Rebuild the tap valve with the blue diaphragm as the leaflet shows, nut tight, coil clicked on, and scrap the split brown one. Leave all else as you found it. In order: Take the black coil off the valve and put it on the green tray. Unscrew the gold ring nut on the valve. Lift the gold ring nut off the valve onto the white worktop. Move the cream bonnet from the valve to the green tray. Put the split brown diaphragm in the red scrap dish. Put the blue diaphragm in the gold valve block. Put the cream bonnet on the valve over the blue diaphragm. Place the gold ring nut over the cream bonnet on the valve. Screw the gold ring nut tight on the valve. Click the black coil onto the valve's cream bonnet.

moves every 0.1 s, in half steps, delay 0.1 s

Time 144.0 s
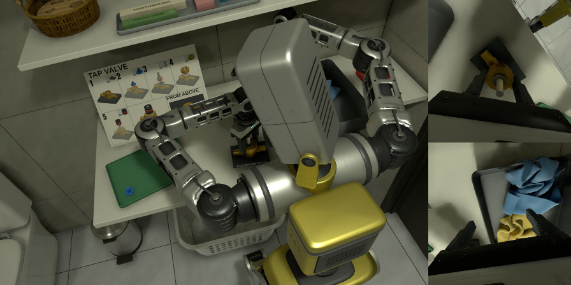C549 R539696492500600500595500532110e595652448 L502718428500600500438500422055e436661398

L500496500500390500500e499490498
L499496498500390500500
L499496498500388500500
L497496499500388500500
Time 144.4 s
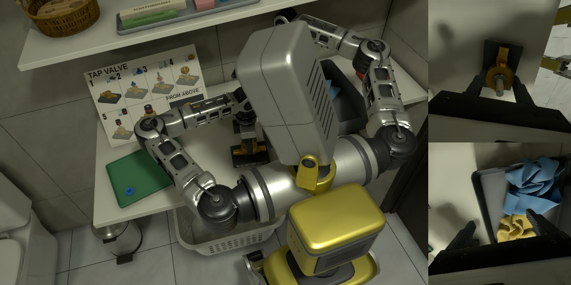C549 R539696492500600500595500532110e595652448 L502718427500600500526500403055e436660398

L499496498500390500500
L499496498500390500500e503490501
L499494498500390500500
L500494500500388500500
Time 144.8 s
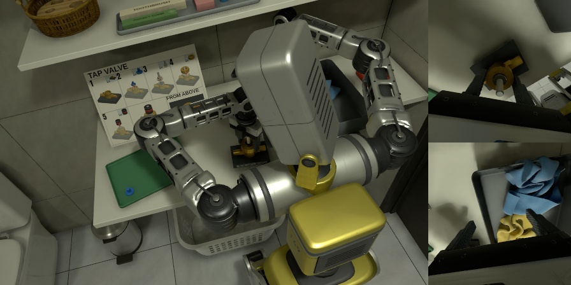C549 R539696492500600500595500532110e595652448 L502718427500600500583500444055e436660397

L500494500500388500500
L500492500500390500500e503490501
L500492500500390500500e503488501
L499492498500388500500e499490498
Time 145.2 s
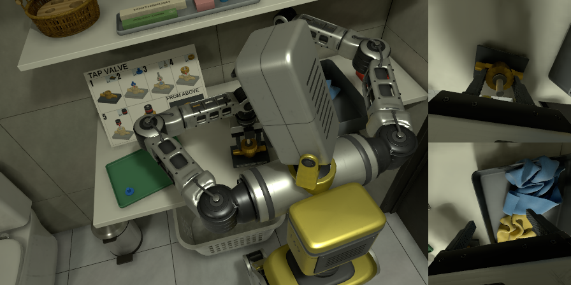C549 R539696492500600500595500532110e595652448 L502718428500600500597500523055e436659398

L499492498500388500500e499490498
L499492498500390500500e499490498
L499492498500390500500e499490498
L499500498500414500500e499494498
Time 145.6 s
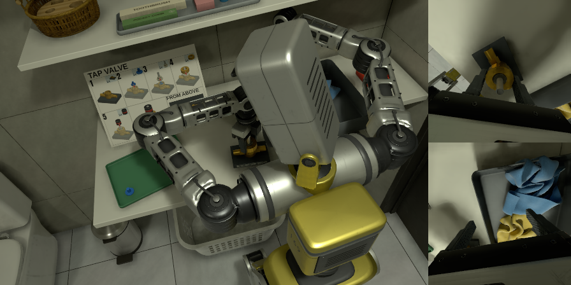C549 R539695492500600500595500532110e595652448 L502717427500600500539500592055e437656397

L500502500500458500500
hold
hold
hold
L500500500
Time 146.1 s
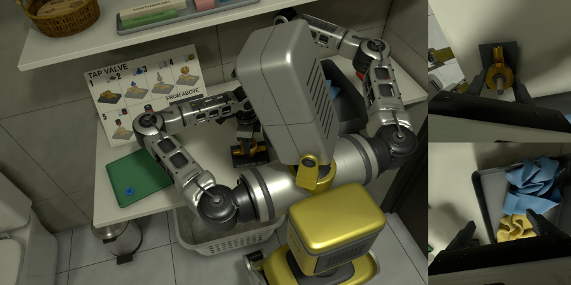C549 R539696492500600500595500532110e595652448 L502717427500600500522500598055e437656397

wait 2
L500492500
L500480500
L500464500500510500500
L499452498500522500500
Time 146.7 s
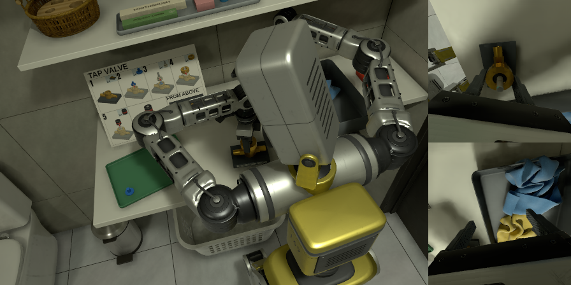C549 R539696492500600500595500532110e595652448 L502713427500600500525500597055e437654397

L500438500500530500500
L498430497498534501500
L482440490498534501500
L459458478500534500500
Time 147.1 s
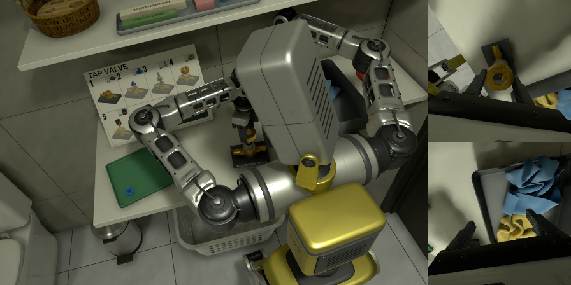C549 R539696492500600500595500532110e595652448 L502701427500600500544500590055e437650396

L431490467500534500500
L412518460500534500500
L407534456500534500500e428528417
L411540458498534501500e440524417
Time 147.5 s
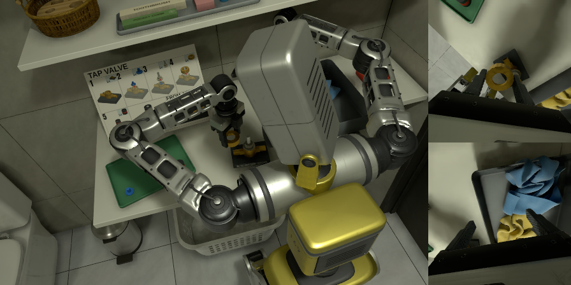C549 R539696492500600500595500532110e595652448 L483702418500600501568499573055e422653381

L431556467498534501500
L451572478498534501500
L475584490500534500500
L492586498500534500500
